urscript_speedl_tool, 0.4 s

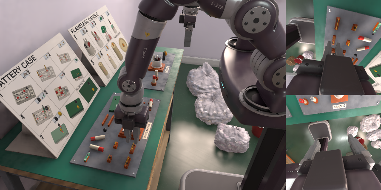R 208 419 1043, 0 100 0, 18 0 98, 94. L -31 554 545, 1 100 0, -97 1 25, 16. Camera 1418, 0 58 82, 100 0 0

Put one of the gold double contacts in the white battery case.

speedl(in_tool([0.000, 0.000, 0.000, 0.00, 0.00, 0.00]), a=5) # right
rq_move(0) # right
speedl(in_tool([0.001, 0.002, 0.020, 0.00, 0.00, 0.00]), a=5) # left
rq_move(212) # left
